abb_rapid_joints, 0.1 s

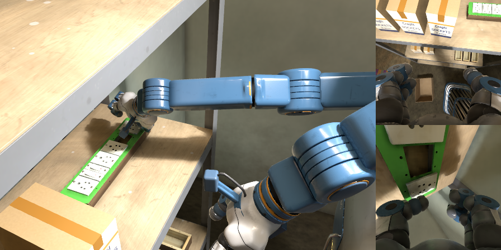R joints -28 95 -66 18 6 55 35, 763 -26 80, 62 -41 -67, 76 10 64, 30, tips 0 -27 107, 15 25 109, -16 25 109. L joints -106 12 -135 132 13 14 57, 398 359 210, 57 10 -82, 17 -98 0, 84, tips 0 54 116, 15 -53 117, -15 -52 117. Torso joints 339. Camera 317 678 674, 29 -74 -61, -93 -36 0
T_ROB_R: MoveAbsJ [-27.8,95.1,-65.6,17.6,5.6,54.7,34.7], vmax, fine, tool0;
T_ROB_R: g_MoveTo 29.7;
T_ROB_R: Set_thumb [0.0,-26.9,107.4];
T_ROB_R: Set_index [15.2,25.5,109.4];
T_ROB_R: Set_middle [-15.5,25.4,109.4];
T_ROB_L: MoveAbsJ [-106.3,11.9,-134.6,131.7,12.6,14.4,57.2], vmax, fine, tool0;
T_ROB_L: g_MoveTo 83.8;
T_ROB_L: Set_thumb [0.0,54.0,115.7];
T_ROB_L: Set_index [15.1,-52.6,117.4];
T_ROB_L: Set_middle [-15.5,-52.2,117.2];
Set_torso [338.5];

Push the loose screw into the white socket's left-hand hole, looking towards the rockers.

T_ROB_R: MoveAbsJ [-27.5,95.4,-65.6,16.9,5.6,54.9,34.8], vmax, fine, tool0;
T_ROB_R: g_MoveTo 29.9;
T_ROB_R: Set_thumb [0.0,-26.8,108.2];
T_ROB_R: Set_index [15.2,25.6,109.4];
T_ROB_R: Set_middle [-15.5,25.5,109.3];
T_ROB_L: g_MoveTo 84.3;
T_ROB_L: Set_thumb [0.0,54.0,115.6];
T_ROB_L: Set_index [15.0,-52.6,117.4];
T_ROB_L: Set_middle [-15.5,-52.5,117.2];
